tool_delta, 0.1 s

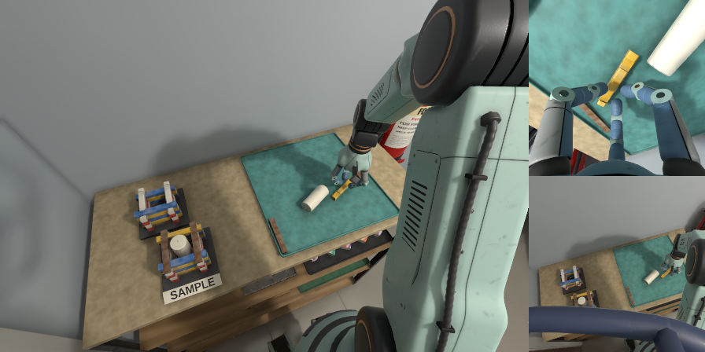R 257 595 465, 0 100 0, -71 0 70, 19, tips 0 -23 144, 13 7 143, -13 7 143. Base. Head -22 51. Camera 1533, 0 77 63, 100 0 0

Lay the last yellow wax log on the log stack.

R500500500500500500489t500505499i500500500m499500500 B500500500 E500500
